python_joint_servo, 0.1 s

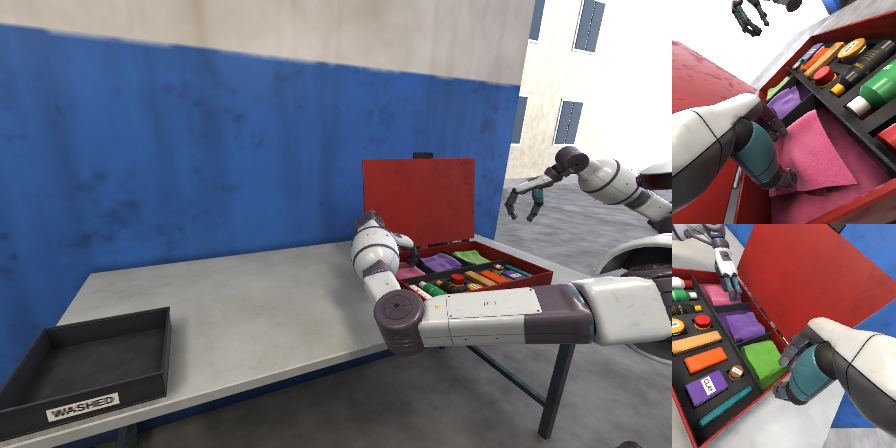R joints 122 58 -57 119 84 -85 30, 674 -192 1065, 0 0 -100, 87 50 0, 31, tips 21 32 154, 30 84 154, 6 84 154. L joints 97 49 -47 83 112 -77 -70, 819 251 864, 17 -24 -95, 5 97 -24, 65, tips 18 -14 153, 30 -99 155, 6 -99 155. Torso joints 277. Base. Camera -117 974 1361, 87 -40 -28, -41 -91 2
right.servo_j([2.129, 1.015, -0.994, 2.080, 1.463, -1.480, 0.519])
right.gripper.move(0.031)
right.move_thumb(0.021, 0.032, 0.154)
right.move_index(0.030, 0.084, 0.154)
right.move_middle(0.006, 0.084, 0.154)
left.servo_j([1.694, 0.859, -0.826, 1.446, 1.951, -1.348, -1.225])
left.gripper.move(0.065)
left.move_thumb(0.018, -0.014, 0.153)
left.move_index(0.030, -0.099, 0.155)
left.move_middle(0.006, -0.099, 0.155)
torso.move(0.277)
base.move(0.000, 0.000, 0.000)

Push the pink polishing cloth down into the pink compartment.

right.move_middle(0.006, 0.084, 0.155)
left.servo_j([1.698, 0.859, -0.823, 1.445, 1.955, -1.351, -1.218])
left.gripper.move(0.064)
left.move_thumb(0.021, -0.015, 0.154)
left.move_index(0.030, -0.100, 0.155)
left.move_middle(0.006, -0.100, 0.155)
